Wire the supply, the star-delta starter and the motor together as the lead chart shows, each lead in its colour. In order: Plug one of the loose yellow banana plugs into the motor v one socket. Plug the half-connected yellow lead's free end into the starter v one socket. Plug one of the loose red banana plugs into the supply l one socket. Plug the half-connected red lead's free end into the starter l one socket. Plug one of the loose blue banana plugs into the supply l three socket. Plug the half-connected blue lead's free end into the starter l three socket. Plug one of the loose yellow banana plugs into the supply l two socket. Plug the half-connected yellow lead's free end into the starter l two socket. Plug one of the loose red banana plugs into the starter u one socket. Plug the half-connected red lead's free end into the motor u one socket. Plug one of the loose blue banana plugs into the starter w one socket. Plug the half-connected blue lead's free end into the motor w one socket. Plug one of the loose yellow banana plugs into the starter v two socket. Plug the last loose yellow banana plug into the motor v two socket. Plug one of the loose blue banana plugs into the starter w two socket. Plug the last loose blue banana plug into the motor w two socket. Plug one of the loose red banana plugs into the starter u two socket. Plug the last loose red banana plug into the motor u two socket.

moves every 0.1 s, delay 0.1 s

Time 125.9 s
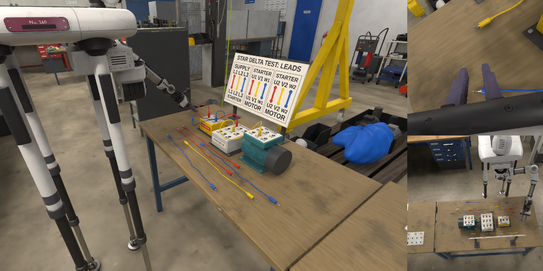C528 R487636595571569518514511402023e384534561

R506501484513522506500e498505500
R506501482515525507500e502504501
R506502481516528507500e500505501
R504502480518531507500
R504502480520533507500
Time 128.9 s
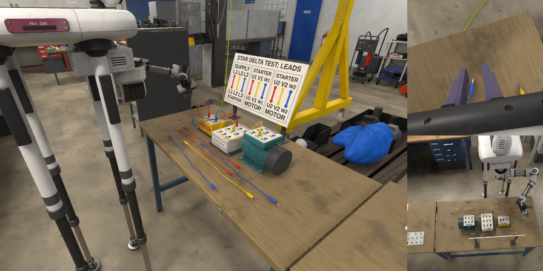C528 R473612604503580560592474531023e382552565

R493479512510512516500e500503501
R493481510509510514500e499503500
R494483509508509512500e501503500
R495487507506507511500e499502500
R496489505505505509500e501502501
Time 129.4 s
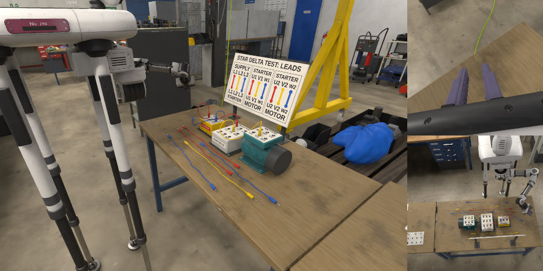C528 R470603609497570571599494511023e382553565

R497492504504503506500e502503501
R499494502502502504500e501501501
R499497501
hold
hold
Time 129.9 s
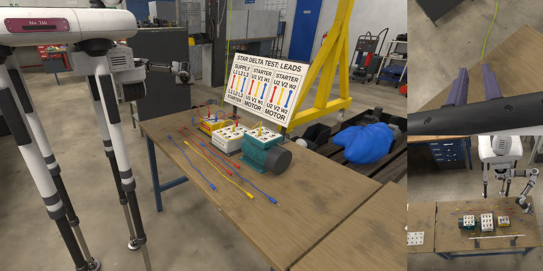C528 R469600610494567574600500508023e383554566

hold
R501504498500500500527
R503509495
R507517490
R510524487
R513533482
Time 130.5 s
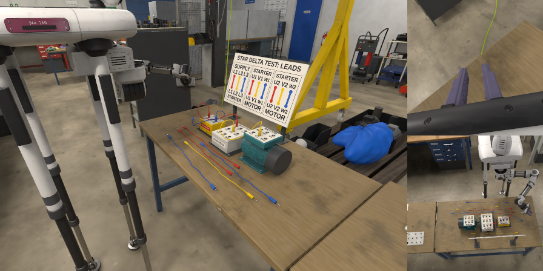C528 R472606606494567574600500508035e385557567

R515539477
R516543476
R514544479
R511543483
R509538487501500500500
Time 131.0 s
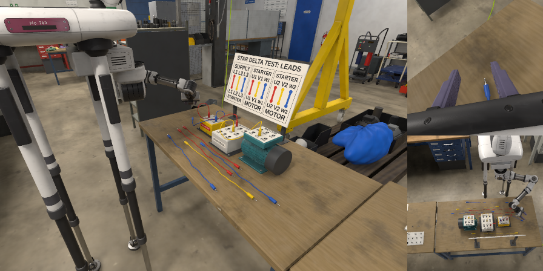C528 R479627596494567574600500508050e395569571

R506531491
R504524494500501500500
R501515497
R500508499
hold
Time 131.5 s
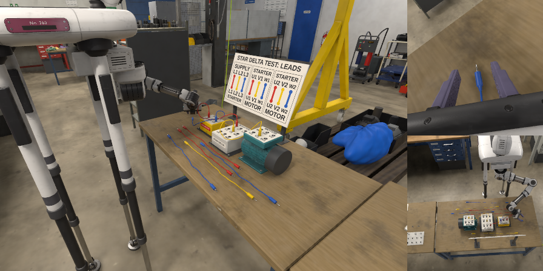C528 R480638593495567574600500507050e399575572

hold
R500500501
hold
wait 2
R500502499500500500473
R500504499
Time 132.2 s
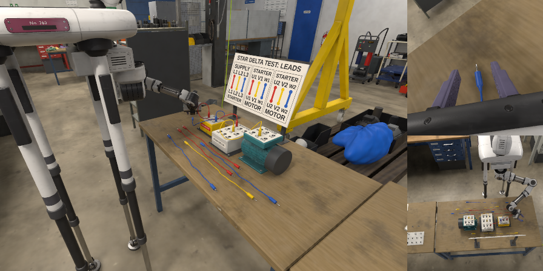C528 R480638593495567574600500507050e399575572

R500508499
R501512499
R501516499
R500517499
R499514499
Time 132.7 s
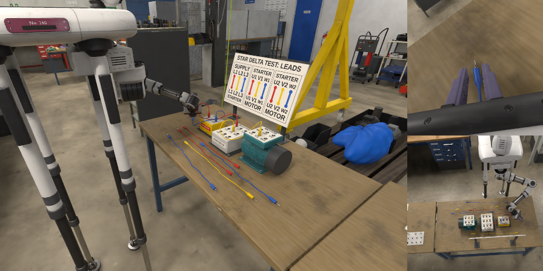C528 R481644593495567574600500507023e400579571

R499511499
R500507499
R500504499
hold
R500501500
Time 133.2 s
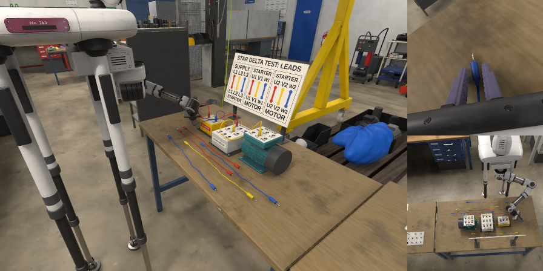C528 R480648592495567574600500507023e400581571

R500500500500500500477
hold
hold
hold
hold
hold
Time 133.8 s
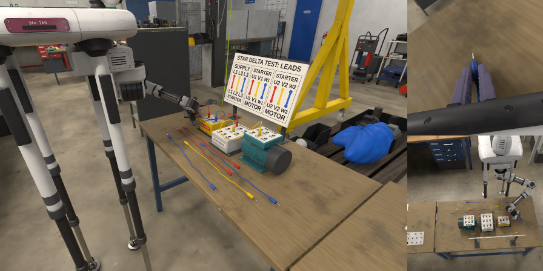C528 R480648592495567574600500507012e400581571

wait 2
R500498500
R500495500
R500489500
R500484500
R499477500
R499471500500499500500
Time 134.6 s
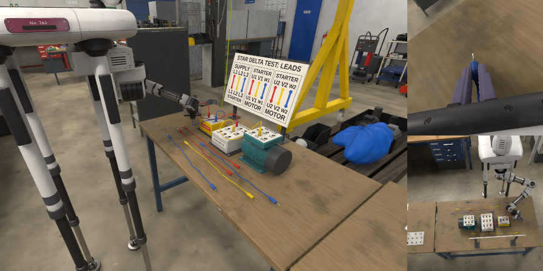C528 R480643592495567574600500507012e399577571

R501463500499499499500
R503458498498497498500
R506456492497495495500e501482502
R509458485495491491500e509472504
R515459476493488487500e517462504
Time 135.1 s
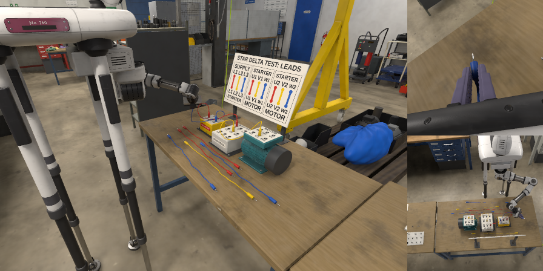C528 R482624590495570572599495512012e399568572

R519461469491484484500e520457504
R523463465489482481500e522456501
R526465464488480479500e522454498
R528469463487479479500e521459496
R529472463487479478500e518478498
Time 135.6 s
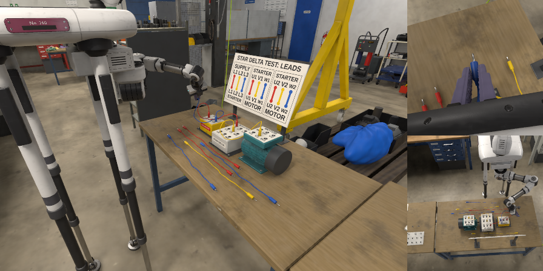C528 R492605574499582558586471543012e410546572

R530477462487479478500e518498502
R531482460487480478500e521510504
R533486459487480479500e526511504
R535488459487480479500e528512503
R535490458488479479500e531511502
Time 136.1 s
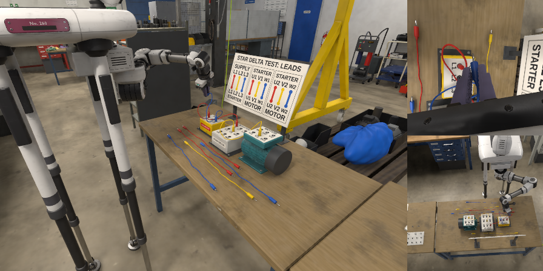C528 R508594554514591540550459576012e422548573

R534493457488479478500e530513501
R534495455488480478500e531513500
R534498455487480478500e533514498
R535499455487480478500e536513496
R535502455488480478500
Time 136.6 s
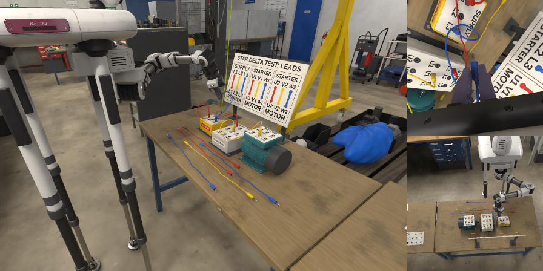C528 R525591532536589529504467594012e438554573

R535507456488480479500
R535511458488481479500
R534516463489483481500e539519487
R532519470491485484500
R530522481493489488500
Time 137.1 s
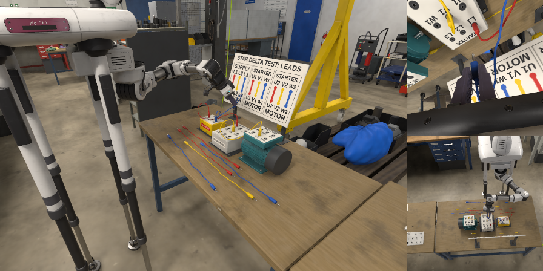C528 R542596511556578528465492593012e459563567

R527525490495492492500
R521529499498496495500
R515530503
R509528505e498522499
R505525504e497520499
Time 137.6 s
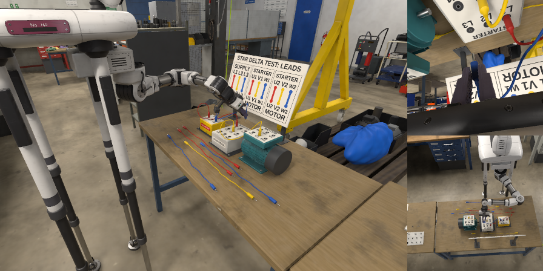C528 R553610508561574529456501590012e465574564

R501520502e497515499
R500516501e498507500
R500510501
R500505501
hold
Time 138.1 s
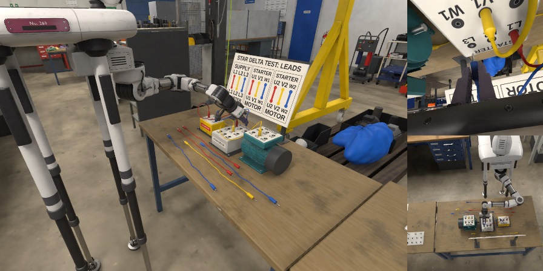C528 R554618509561574529456501590012e464578563

hold
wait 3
R500501501
R501503501
R500504501
R500504500
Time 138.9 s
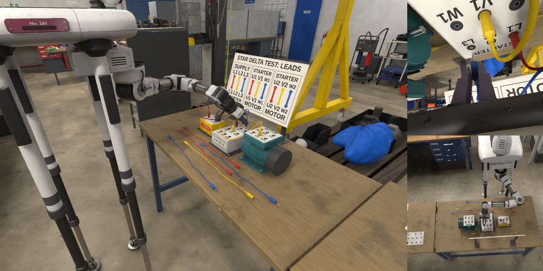C528 R554619509561574529456501590012e463579563

R500504500
R500505500
R500505500
R500506500
R500506500
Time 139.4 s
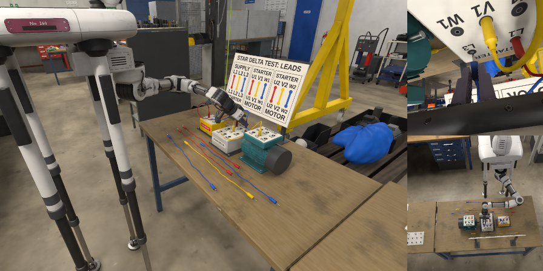C528 R554622509561574529456501590012e463580563

R500506500
R500506500
R500506501
R500507501
R501508501
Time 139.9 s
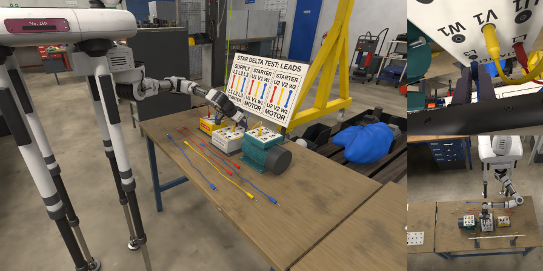C528 R554624509561574529456501590012e463582563

R501507500
R501508500
R501509500
R501511501499500501500
R500511501e499502500
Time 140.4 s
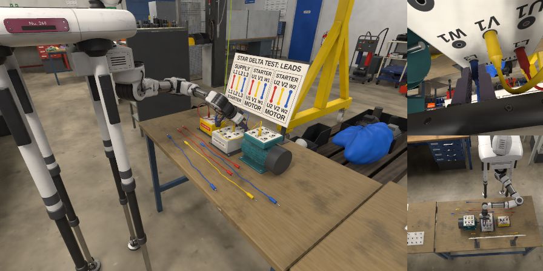C528 R554626509562573529456501590012e463584563

R500510501
hold
R500508500
R500506500
R500504500
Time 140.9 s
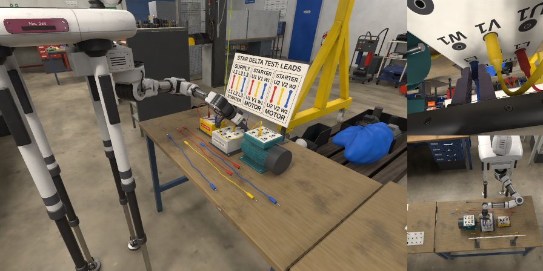C528 R554626509562573529456502590012e462583563

R500502500
R500500501
R500498501
hold
hold
